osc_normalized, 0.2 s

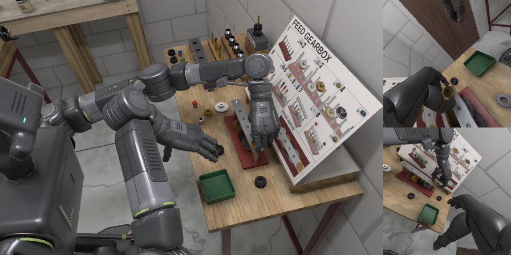R 437 9 210, 0 0 -100, 100 0 0, 96, tips 15 -12 123, 21 106 124, 4 106 125, -13 107 122, -28 104 102. L 636 84 111, 0 0 -100, 9 100 0, 22, tips 15 -21 124, 16 -73 125, 7 -43 74, -10 -41 66, -21 -39 60. Base. Camera 440 -418 782, 2 67 -74, 98 -14 -10

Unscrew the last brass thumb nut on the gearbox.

[0.000, 0.002, 0.000, 0.000, 0.000, 0.000, -1.00, 0.000, 0.000, 0.000, 0.000, 0.000, 0.000, 0.000, 0.000, 0.000, 0.000, 0.000, 0.000, 0.000, 0.000, 0.000, 0.002, -0.003, 0.000, -0.006, -0.011, 0.011, 0.64, -0.001, -0.025, 0.000, 0.000, 0.019, 0.000, 0.000, 0.000, 0.000, 0.000, 0.000, 0.000, 0.000, 0.000, 0.000, 0.000, 0.000, 0.000]
